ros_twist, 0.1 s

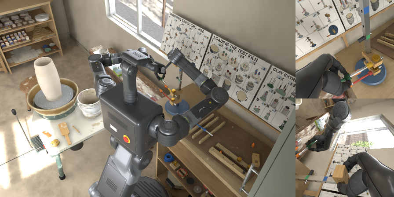R 486 107 413, 66 -7 -75, 25 96 13, 31, tips 15 23 124, 23 68 125, 6 70 125, -10 42 56, -22 41 51. L 484 237 219, -10 -27 -96, -94 34 0, 5, tips 17 -33 124, 16 -60 125, 7 -45 63, -10 -43 56, -22 -42 50. Base. Camera -604 -685 1315, 53 51 -67, 69 -72 0

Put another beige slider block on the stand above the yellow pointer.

right_twist: {linear: {x: 0.001, y: 0.002, z: -0.012}, angular: {x: 0.00, y: 0.00, z: 0.00}}
right_gripper: {position: 0.016}
right_thumb: {thumb_x: 0.000, thumb_y: 0.000, thumb_z: 0.000}
right_index: {index_x: 0.000, index_y: 0.000, index_z: 0.000}
right_middle: {middle_x: 0.000, middle_y: 0.000, middle_z: 0.000}
right_ring: {ring_x: 0.000, ring_y: 0.000, ring_z: 0.000}
right_little: {little_x: 0.000, little_y: 0.000, little_z: 0.000}
left_twist: {linear: {x: 0.000, y: 0.000, z: 0.000}, angular: {x: 0.00, y: 0.00, z: 0.00}}
left_gripper: {position: 0.000}
left_thumb: {thumb_x: 0.000, thumb_y: 0.000, thumb_z: 0.000}
left_index: {index_x: 0.000, index_y: 0.000, index_z: 0.000}
left_middle: {middle_x: 0.000, middle_y: 0.000, middle_z: 0.000}
left_ring: {ring_x: 0.000, ring_y: 0.000, ring_z: 0.000}
left_little: {little_x: 0.000, little_y: 0.000, little_z: 0.000}
cmd_vel: {linear: {x: 0.000, y: 0.000}, angular: {z: 0.00}}
